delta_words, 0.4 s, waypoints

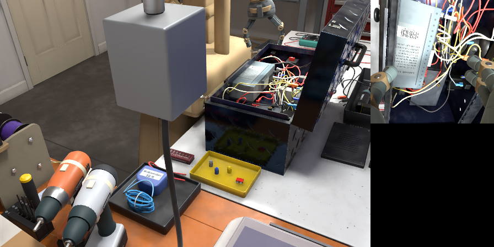R 218 392 1036, 16 99 -3, 95 -17 -25, 77, tips 0 -47 122, 10 44 123, -10 44 123. Camera 647, -3 54 84, 100 5 0

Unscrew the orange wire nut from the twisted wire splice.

R right 7 down 15 near 23 tipnear 3 ccw 14 tipright 8 close 27t500510500i500481500m500481500
